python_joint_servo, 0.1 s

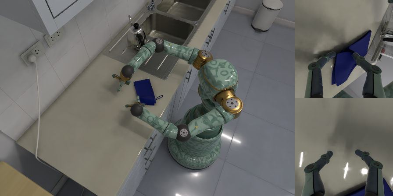R joints 114 36 -107 77 -96 76 -18, 562 -201 884, 34 -16 -93, -50 -87 -4, 39, tips 0 -25 97, 0 25 97. L joints 86 13 -68 66 -70 76 -59, 477 -81 872, -20 -70 -69, -19 -66 72, 29, tips 0 21 96, 0 -19 97. Torso joints 243. Camera 602 537 1869, -15 -53 -84, -96 28 0
right.servo_j([1.994, 0.632, -1.867, 1.337, -1.680, 1.322, -0.320])
right.gripper.move(0.039)
right.move_thumb(0.000, -0.025, 0.097)
right.move_index(0.000, 0.025, 0.097)
left.servo_j([1.495, 0.235, -1.194, 1.153, -1.229, 1.320, -1.030])
left.gripper.move(0.029)
left.move_thumb(0.000, 0.021, 0.096)
left.move_index(0.000, -0.019, 0.097)
torso.move(0.243)

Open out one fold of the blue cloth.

right.gripper.move(0.038)
right.move_thumb(0.000, -0.025, 0.096)
right.move_index(0.000, 0.024, 0.097)
left.servo_j([1.490, 0.233, -1.196, 1.156, -1.232, 1.314, -1.028])
left.gripper.move(0.019)
left.move_thumb(0.000, 0.016, 0.096)
left.move_index(0.000, -0.015, 0.097)
